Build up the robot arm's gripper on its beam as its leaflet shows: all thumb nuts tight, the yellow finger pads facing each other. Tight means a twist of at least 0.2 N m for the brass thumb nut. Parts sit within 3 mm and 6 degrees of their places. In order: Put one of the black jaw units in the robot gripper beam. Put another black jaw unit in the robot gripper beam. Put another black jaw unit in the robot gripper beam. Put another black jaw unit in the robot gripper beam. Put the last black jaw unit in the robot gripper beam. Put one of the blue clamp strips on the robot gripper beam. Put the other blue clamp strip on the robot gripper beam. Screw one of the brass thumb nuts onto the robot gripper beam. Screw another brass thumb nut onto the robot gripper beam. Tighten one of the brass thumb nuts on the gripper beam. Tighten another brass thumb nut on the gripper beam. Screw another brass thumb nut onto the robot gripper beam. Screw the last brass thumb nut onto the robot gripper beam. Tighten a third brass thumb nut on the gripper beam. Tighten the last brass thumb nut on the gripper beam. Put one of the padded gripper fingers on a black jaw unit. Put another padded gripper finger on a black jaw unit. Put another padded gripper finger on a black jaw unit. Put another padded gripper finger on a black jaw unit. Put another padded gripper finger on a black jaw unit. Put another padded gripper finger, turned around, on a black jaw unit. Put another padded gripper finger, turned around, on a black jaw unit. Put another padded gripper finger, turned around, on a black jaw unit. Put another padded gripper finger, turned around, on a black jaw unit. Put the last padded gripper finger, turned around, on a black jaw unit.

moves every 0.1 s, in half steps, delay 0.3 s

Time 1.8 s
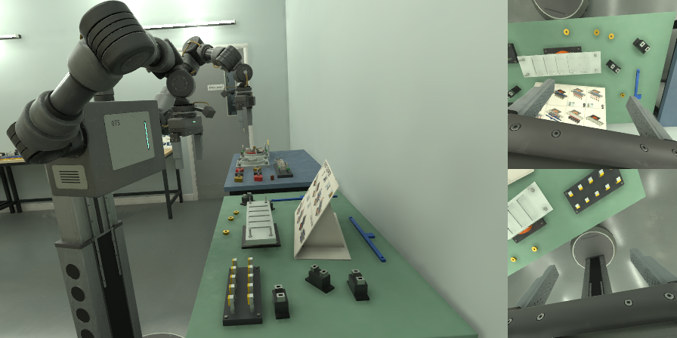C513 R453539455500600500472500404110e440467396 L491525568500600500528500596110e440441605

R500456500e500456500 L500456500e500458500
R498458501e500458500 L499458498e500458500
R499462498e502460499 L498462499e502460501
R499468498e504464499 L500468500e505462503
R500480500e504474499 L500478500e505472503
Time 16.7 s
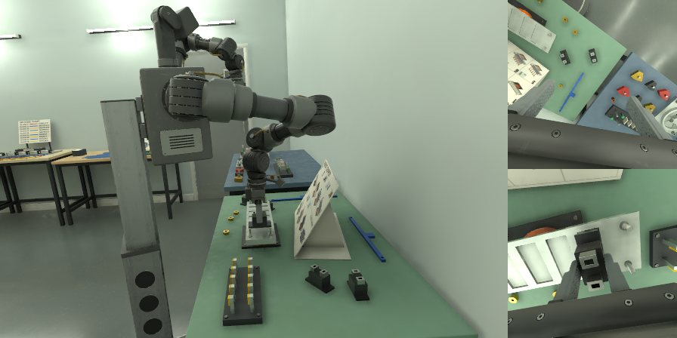C513 R500607501500600500501500400036e548513474 L481509627500600500465500594110e418423628

R500510500501500498500
R500510500
R498508501
hold
R500502500
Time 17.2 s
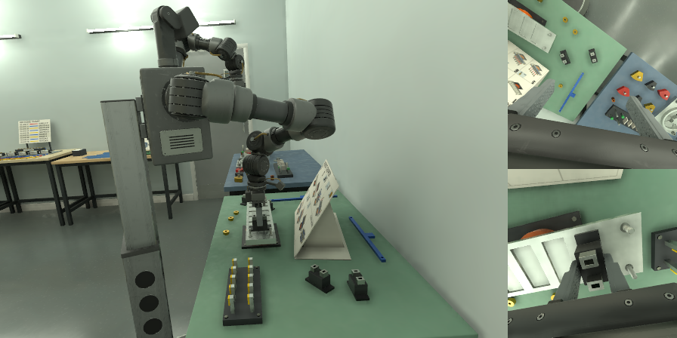C513 R500610501501600500501500400036e548516473 L481509627500600500465500594110e418423628

hold
R500502500500500500500
hold
hold
R500498500500500500500
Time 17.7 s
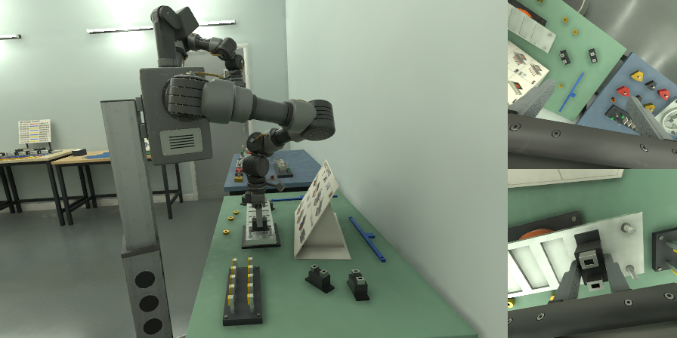C513 R500610501500600500500500400036e548517473 L481509627500600500465500594110e418423628

hold
hold
hold
R500500500500500500515
R500500500500500500509
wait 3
R500486500
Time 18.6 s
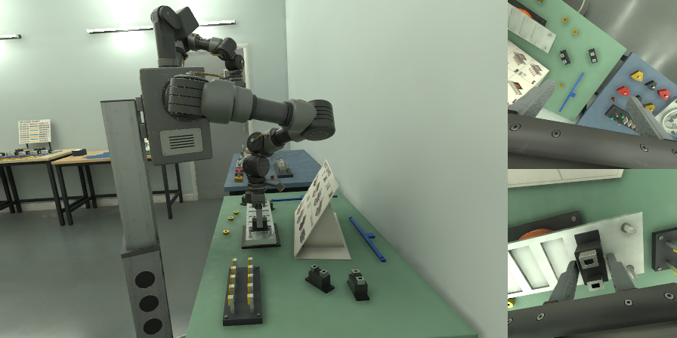C513 R500610501500600500500500400048e548517473 L481509627500600500465500594110e418423628

R499468498
R503438495502502499500e508432512
R509414489500506500500e511394511
R531406470500520500500e519382472
R552416448500536500500
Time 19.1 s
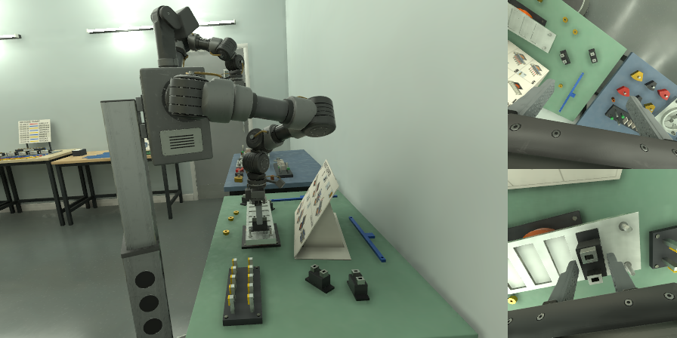C513 R500606501500600500500500400045e548514474 L481509627500600500465500594110e418423628

R573434426500548500500
R585456412498556501500
R592474406499562502500
R594488405500564500500
R592500406500562500500
